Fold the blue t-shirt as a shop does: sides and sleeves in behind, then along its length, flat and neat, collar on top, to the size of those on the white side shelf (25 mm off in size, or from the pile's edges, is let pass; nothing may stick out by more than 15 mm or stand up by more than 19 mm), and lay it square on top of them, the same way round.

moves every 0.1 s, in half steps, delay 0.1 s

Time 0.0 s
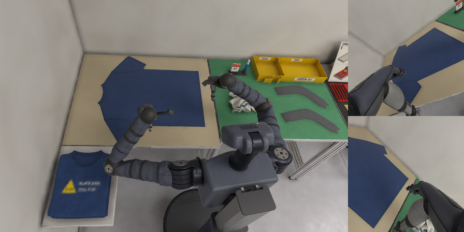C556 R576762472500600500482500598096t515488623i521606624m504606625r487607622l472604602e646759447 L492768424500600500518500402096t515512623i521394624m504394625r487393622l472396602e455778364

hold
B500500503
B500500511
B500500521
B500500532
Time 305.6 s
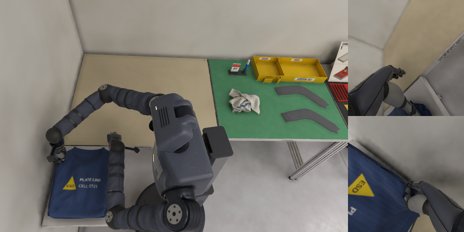C556 R390810385549587502413549498000t532578594i529609622m505540564r490537558l478538554e439747447 L445817408469595499502499400096t515512623i521394624m504394626r487393622l472395602e466774306

R493504505500500514500 L511500502
R494502502500500517500 L513500501
R492498503499500520500 L514498500
R493496505499502520500 L513498498
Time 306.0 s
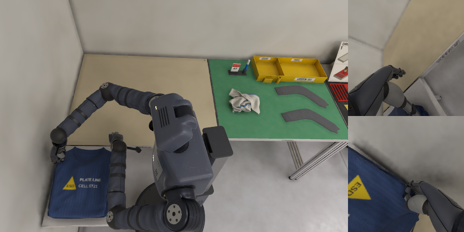C556 R388811386539592501408539498000t532578594i529610621m505540564r490537558l478538554e441747450 L448817409469595499502500400096t515512623i521394624m504394626r487393622l472395602e467774306

R496496505499500520500 L513496498499500498500
R499492506500500514500 L510490493499500496500
R500486507 L506486488500500493500
R500478507499500503500 L505482479500500493500
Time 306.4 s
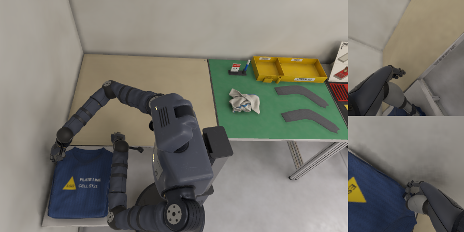C556 R386811387526597501403526498000t532578594i529610621m505540564r490537558l478538554e443747454 L450816408471596499502499400096t515512623i521394624m504394626r487393622l472395602e467775305

R502474506499500503500 L506476474502500492500
R503472508 L507474468502500492500
R501470509501500502500 L508474465499500491500
R501472509 L507476464499500491500
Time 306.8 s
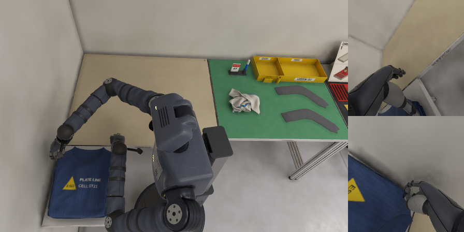C556 R386805389524597501403524498000t532578594i529610621m505540564r490537558l478538554e444745456 L452811403476597499502500400096t515512623i521394624m504394626r487393622l472395602e466774300

R504476509 L504480461499500491500
R505480511501500497500 L502480457500500490500
R507480510499500496500 L503480452500500490500
R508480512499500496500 L502482447499500491500
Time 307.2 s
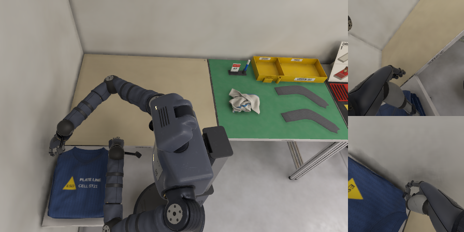C556 R387800391524597501403524498000t532578594i529610621m505540564r490537558l478538554e445742458 L453806394483599499502500400096t515512623i521394624m504394626r487393622l472395602e465773292

R508480512 L501482446499500491500
R506482513501500497500 L501482448500500493500
R508484512 L502486450500500493500
R508486509501500497500 L500488454500500493500
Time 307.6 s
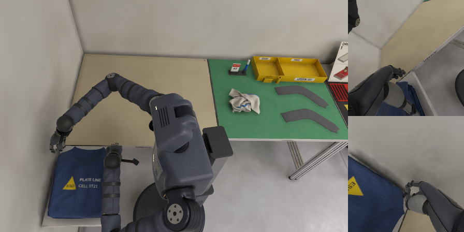C556 R389796394526597501404526498000t532578594i529610621m505540564r490537558l478538554e446740461 L454802382489599499502500400096t515512623i521394624m504394626r487393622l472395602e465771281

R507488510501500497500e503486508 L500488461
L501494477501500497500
R501498502
L500500500499500498500
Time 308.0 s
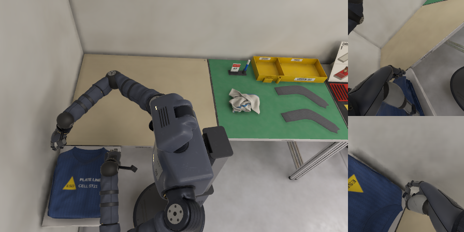C556 R390793395528596501404528498000t532578594i529610621m505540564r490537558l478538554e447738462 L454800374493600500502500400096t515512623i521394624m504394626r487393622l472395602e466770273

hold
hold
R502500496498494501500
R502500492498490504500
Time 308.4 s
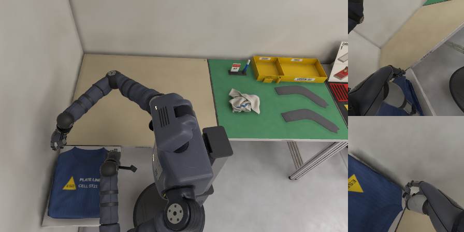C556 R390793395528596501404528498000t532578594i529610621m505540564r490537558l478538554e447738462 L454800374494600499502500400096t515512623i521394624m504394626r487393622l472395602e466770273

R503500491497486507500
R503498491497484507500
R502498489497484507500
R504500488496482508500
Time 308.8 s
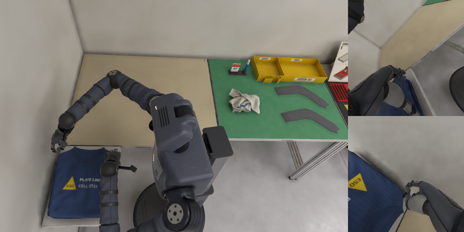C556 R391793394524597502404524488000t532578594i529610621m505540564r490537558l478538554e448738463 L454800374494600499502500400096t515512623i521394624m504394626r487393622l472395602e466770274

R504502488496482508500
R503500486497480509500
R504500485497478509500
R504502485495478511500
